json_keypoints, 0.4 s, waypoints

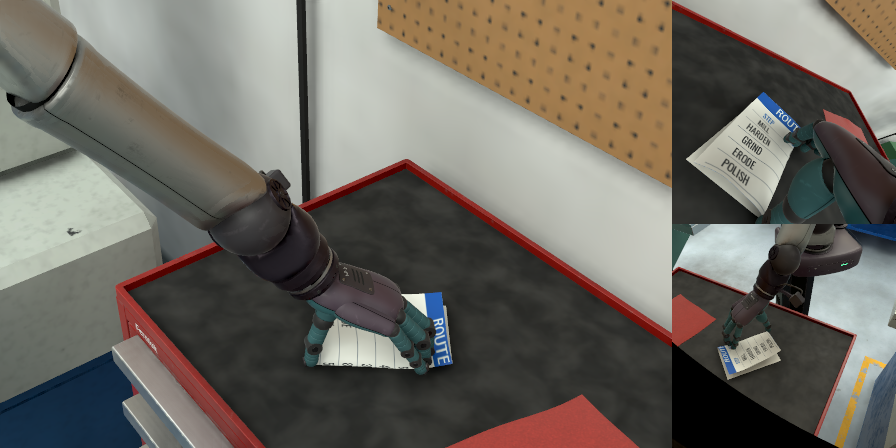R 383 -325 18, 1 -1 -100, 24 -97 1, 96, tips 15 -10 123, 21 102 125, 4 106 124, -13 104 121, -27 101 104. Camera -317 -375 720, 79 9 -60, 12 -99 1
{"arm": {"points": [381.6, -324.7, 137.7, 368.8, -269.2, 17.2, 396.5, -381.8, 18.2], "thumb": [15.1, -10.1, 123.2], "index": [20.6, 102.3, 125.3], "middle": [3.9, 105.9, 124.2], "ring": [-12.6, 103.8, 121.4], "little": [-27.4, 101.2, 104.0]}}

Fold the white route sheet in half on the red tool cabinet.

{"arm": {"points": [380.6, -326.3, 138.7, 368.6, -269.0, 19.0, 396.4, -381.6, 18.5], "thumb": [14.9, -15.4, 120.8], "index": [20.6, 109.4, 122.2], "middle": [4.0, 108.9, 123.4], "ring": [-12.6, 109.9, 119.8], "little": [-27.9, 107.1, 100.0]}}
